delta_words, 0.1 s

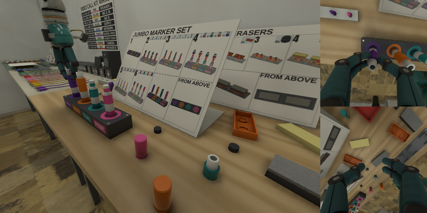R 313 -37 168, 1 100 0, 2 0 -100, 39, tips 0 -29 145, 12 28 146, -12 28 146. L -302 88 450, 0 100 0, 79 0 -61, 16, tips 0 17 145, 12 -15 145, -12 -17 146. Base. Head 40 25. Camera 205, 0 42 91, 100 0 0

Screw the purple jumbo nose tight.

R right 0 open 1t500500500i500500500m500500500 L left 1 down 1 near 1 cw 28 close 14t500487495i500508497m500512496 B500500500 E499500
